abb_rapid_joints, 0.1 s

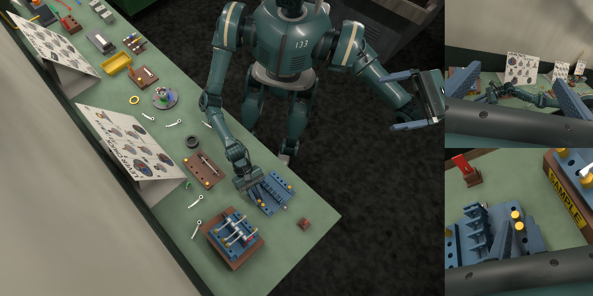R joints 46 6 -44 76 -137 57 -9, 609 62 44, 49 59 -64, 77 -64 0, 22. L joints 59 55 9 98 -61 84 -4, 413 305 501, 44 -89 -7, -87 -44 22, 110. Torso joints 435. Base. Camera 888 92 1062, -39 -21 -90, -33 94 -7
T_ROB_R: MoveAbsJ [46.4,6.2,-44.1,75.9,-137.0,57.3,-9.4], vmax, fine, tool0;
T_ROB_R: g_MoveTo 21.7;
T_ROB_L: MoveAbsJ [58.9,54.5,8.9,98.2,-61.2,84.1,-3.8], vmax, fine, tool0;
T_ROB_L: g_MoveTo 110.0;
Set_torso [435.4];
Set_base [0.0,0.0,0.0];

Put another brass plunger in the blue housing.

T_ROB_R: MoveAbsJ [47.8,8.4,-43.0,80.1,-135.5,61.2,-8.0], vmax, fine, tool0;
T_ROB_R: g_MoveTo 27.7;
Set_base [-0.2,0.1,0.0];
